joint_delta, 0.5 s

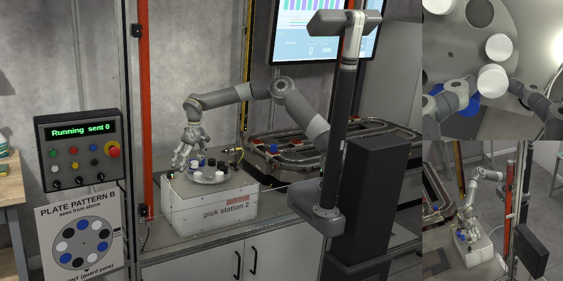R joints -4 55 52 72 -67 86 -75, 627 352 1052, 0 0 -100, -27 96 0, 34, tips 0 -30 176, 30 95 176, 0 27 178, -30 95 176. Torso joints 838. Base. Camera -949 1052 1833, 83 -42 -36, -44 -90 3

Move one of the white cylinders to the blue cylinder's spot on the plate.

R478529486459490502594485t500509498i500501500m500486496r500501500 B500500500
